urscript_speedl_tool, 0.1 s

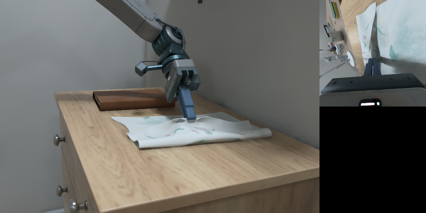R 74 194 641, 22 67 -71, -17 74 65, 2. Camera 1027, 1 26 96, 100 -4 0

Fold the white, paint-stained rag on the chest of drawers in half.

speedl(in_tool([0.001, 0.147, -0.120, -0.19, 0.00, 0.00]), a=5)
rq_move(255)
